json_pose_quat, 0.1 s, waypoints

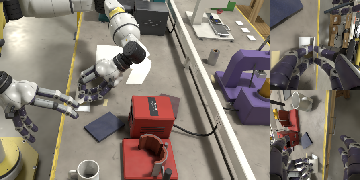R 684 -3 1001, 51 39 -77, -61 -47 -64, 202, tips 29 -117 235, 29 117 235, -29 117 235, -29 -117 235. L 610 265 939, -51 -50 -70, -56 -42 71, 0, tips 29 4 233, 29 -13 237, -29 -11 236, -29 7 233. Camera 1296 -502 1842, -35 68 -64, 83 54 12
{"right": {"position": [0.684, -0.003, 1.001], "rotation": [0.307, -0.843, 0.416, -0.151], "gripper": 0.202, "thumb": [0.029, -0.117, 0.235], "index": [0.029, 0.117, 0.235], "middle": [-0.029, 0.117, 0.235], "ring": [-0.029, -0.117, 0.235]}, "left": {"position": [0.610, 0.265, 0.939], "rotation": [0.364, 0.833, -0.395, -0.136], "gripper": 0.000, "thumb": [0.029, 0.004, 0.233], "index": [0.029, -0.013, 0.237], "middle": [-0.029, -0.011, 0.236], "ring": [-0.029, 0.007, 0.233]}}

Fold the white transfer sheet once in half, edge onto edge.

{"right": {"position": [0.683, -0.003, 1.001], "index": [0.029, 0.116, 0.235], "middle": [-0.029, 0.116, 0.235], "ring": [-0.029, -0.116, 0.235]}, "left": {"position": [0.610, 0.266, 0.939], "thumb": [0.029, -0.018, 0.222], "index": [0.029, 0.026, 0.215], "middle": [-0.029, 0.027, 0.214], "ring": [-0.029, -0.025, 0.216]}}
